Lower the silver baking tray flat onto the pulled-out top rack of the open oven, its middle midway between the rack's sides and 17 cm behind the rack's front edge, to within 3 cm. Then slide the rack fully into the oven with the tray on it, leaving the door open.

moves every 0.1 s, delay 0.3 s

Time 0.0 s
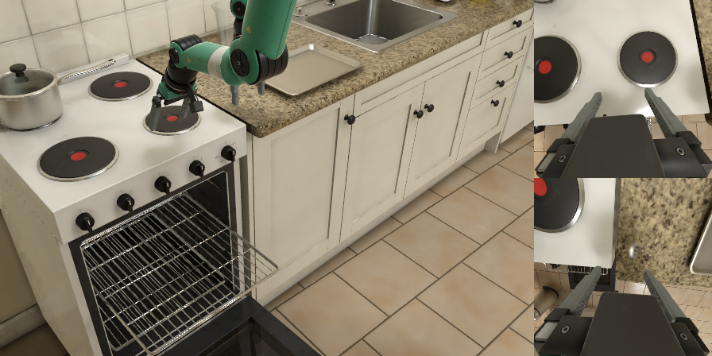C536 R488671567500600500574500567080e528567549 L438670535468588536575500567080e497599470

hold
B501497500
B502490500
B504480499
B505470499
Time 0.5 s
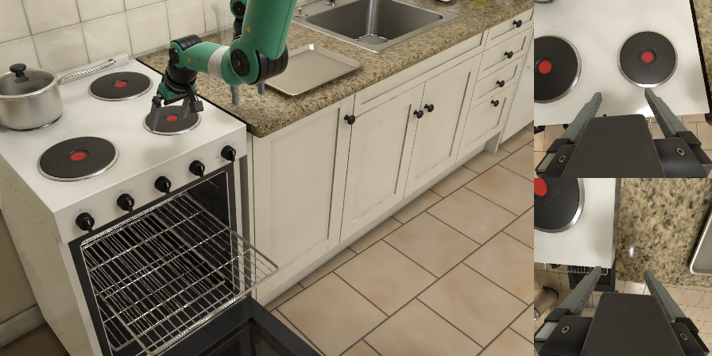C536 R488671567500600500574500567080e528567549 L438670535468588536575500567080e497599470

B507461499
B509453499
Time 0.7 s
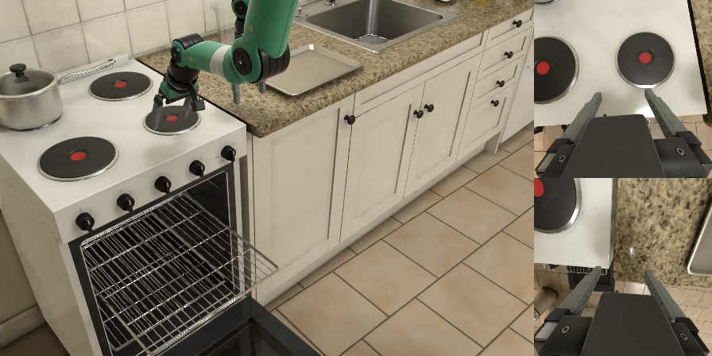C536 R490671569500600500574500567080e529567550 L440670537468588536575500567080e498599471

B510446499
B511441499
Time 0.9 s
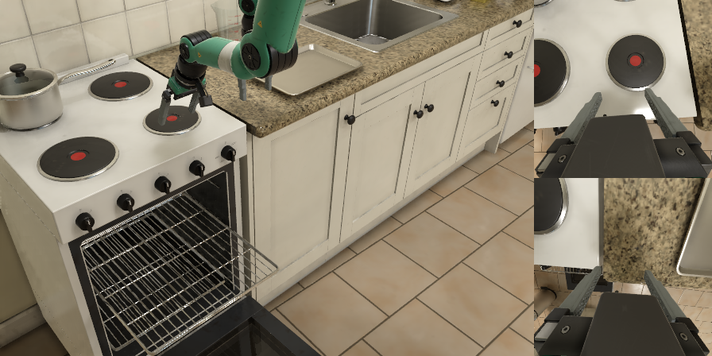C536 R495671575500600500575500567080e532567555 L444670543468588536575500566080e502599476

B512437499
B512434498
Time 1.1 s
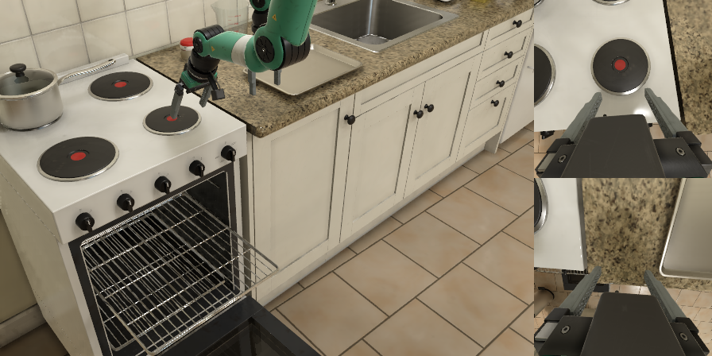C536 R501671584500600500575500567080e539567563 L451670552468588536575500566080e508599484

B512433498
B512434499
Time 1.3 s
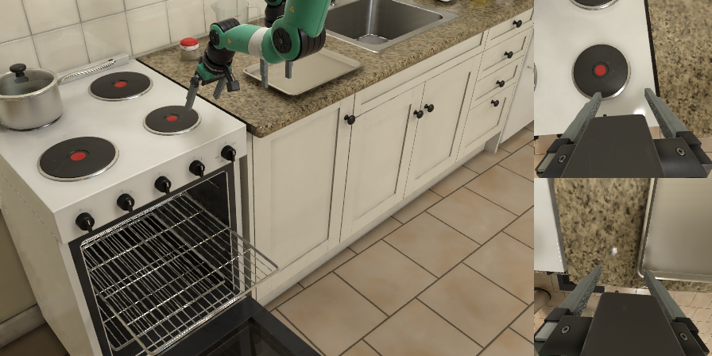C536 R510671595500600500575500566080e547567573 L460670563468588536575500566080e516599495

B512437499
B512440499
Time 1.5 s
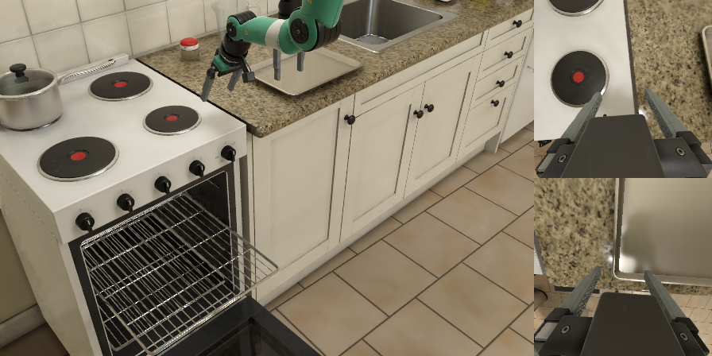C536 R519671607500600500575500566080e556567585 L469670575468588536575500566080e525599507

B511445498
B509451499
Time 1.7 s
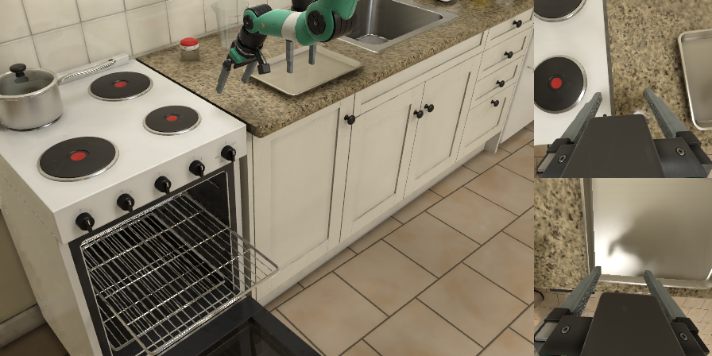C536 R528671618500600500575500566080e565567597 L478670587468588536575500566080e534599518

B507459499
B506468499
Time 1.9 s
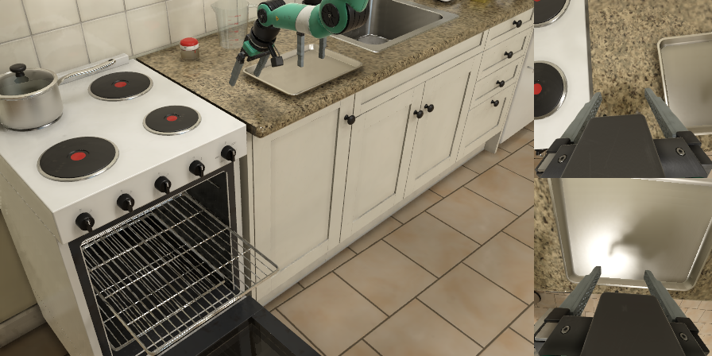C536 R537671629500600500575500566080e574567607 L486670598469588536575500566080e542599529

B504477499
B503487500
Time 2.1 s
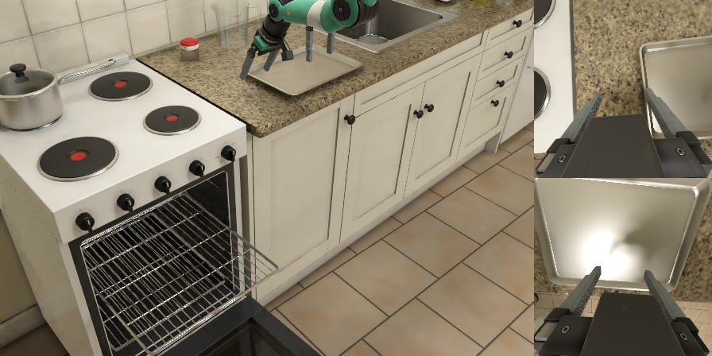C536 R543671637500600500575500566080e581567616 L493670606469588536575500566080e549599538

hold
hold
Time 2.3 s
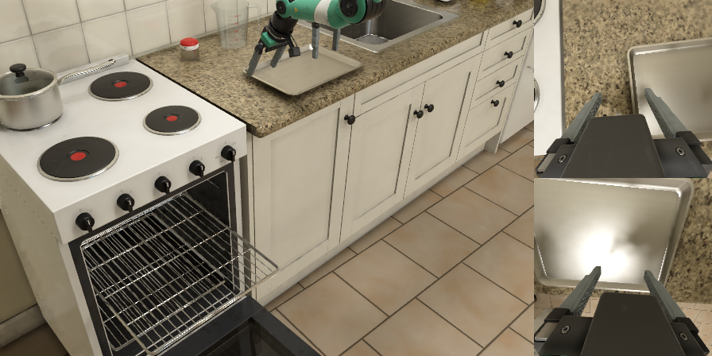C536 R547671643500600500575500566080e585567622 L497670611469588536576500565080e554599544

hold
hold
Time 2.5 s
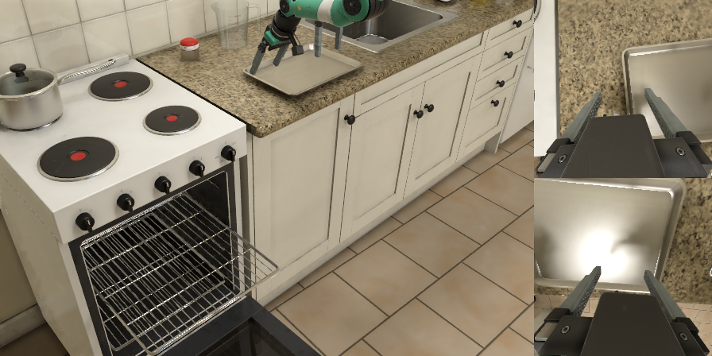C536 R549671644500600500575500566080e588567625 L498671613469588536576500566080e556599547

hold
R500502502502498500464 L501500500501500501464
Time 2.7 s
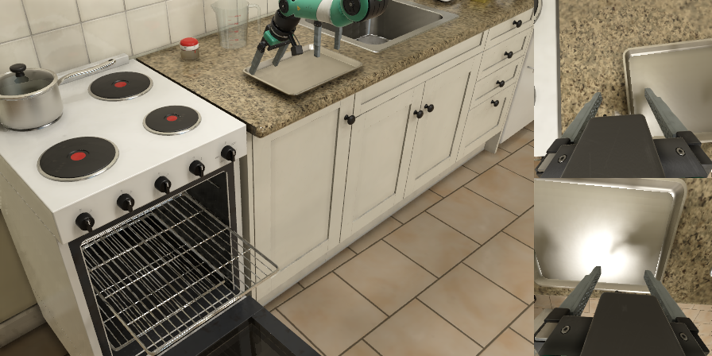C536 R548671644500600500575500566080e587567625 L498670613469588536576500566080e556599547

R500503504505496499500 L501500500503500502500
R500504507508493499500 L502501499
R499504509510490499500 L502502498
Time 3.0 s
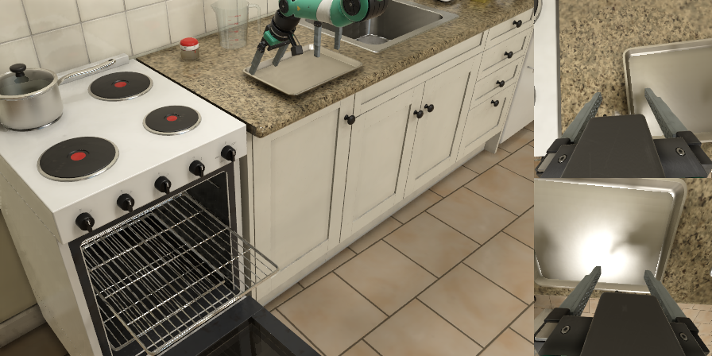C536 R548671644500600500575500566080e587567625 L498670613469588536576500566080e556599547

R498503511512488499500 L502501499501500501500
R497503511513488499500 L503501499501499502500
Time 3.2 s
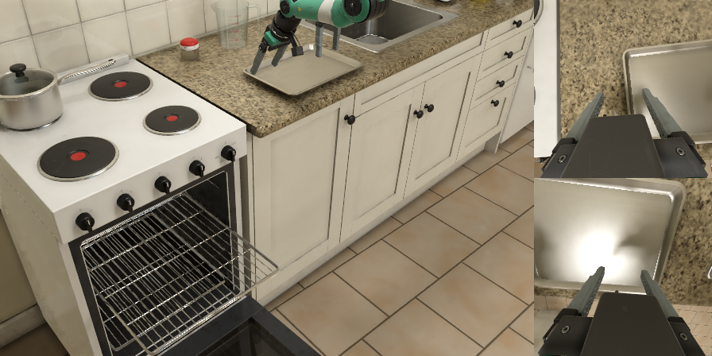C536 R549672645501600503574497568060e588568624 L498670613468587538576500565065e556599546

R496503511514488499500 L503501498502499502500
R494502512514487500500 L503502498502500503500
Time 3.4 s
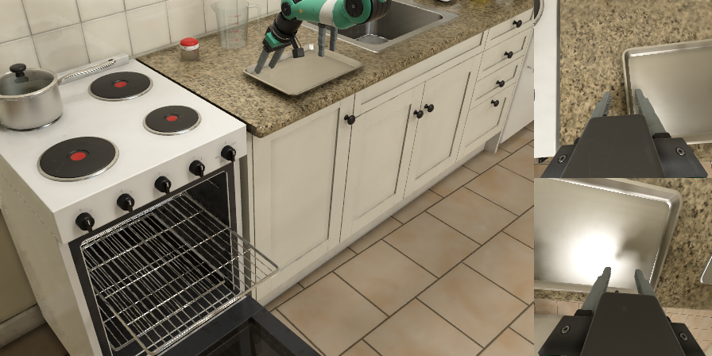C536 R548672647501600509569493572044e588569623 L499671613467586539576500566044e557599545

R493501512514487500500 L503502498503500503500
R490500511514487501500e508515486 L504501499503500503500
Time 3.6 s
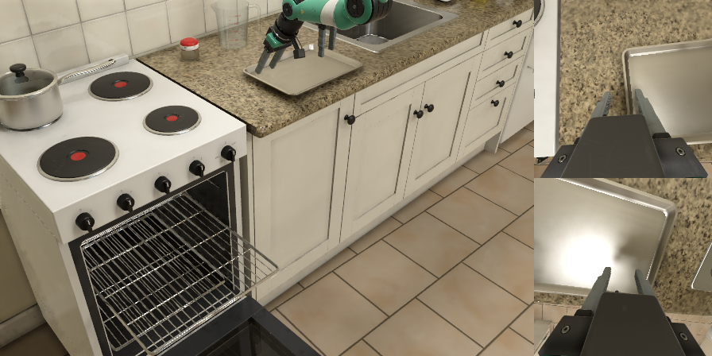C536 R548673648501599517564487576044e587569621 L499671612466586539575500566044e558599545

R490499511515487501500e520529482 L505502498504499503500
R491498510517487502500 L505502497504499504500
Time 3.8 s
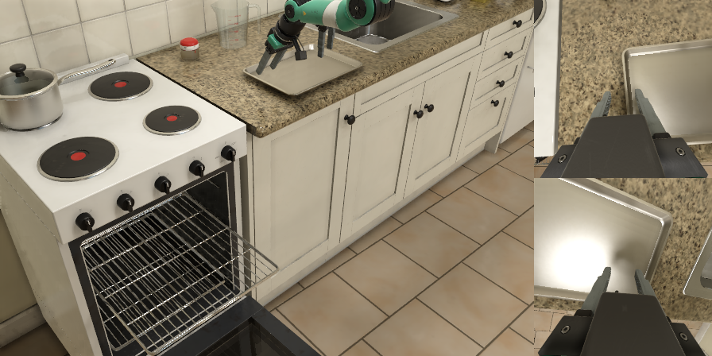C536 R547673650499597524558480579044e588571619 L500671612465585540575500566044e559600544

R492497510518488505500 L505502497505499504500
R495497509517490507500 L506502497505500504500
